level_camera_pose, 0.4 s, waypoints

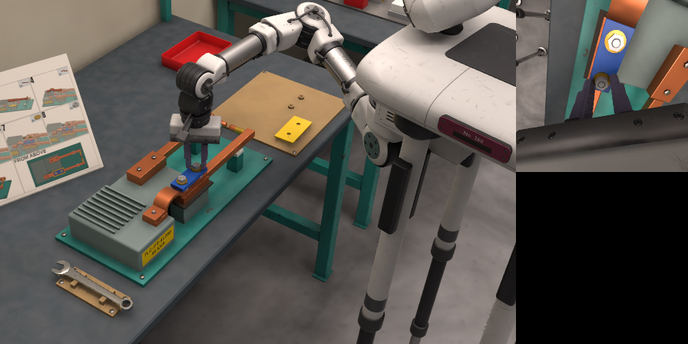R -96 1054 1316, 0 100 -1, -100 0 3, 24. Base. Camera 2044, 3 63 77, 100 -5 0
R476764579500600499400500503024 B500500500

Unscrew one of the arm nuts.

R476763579500600499400500504000
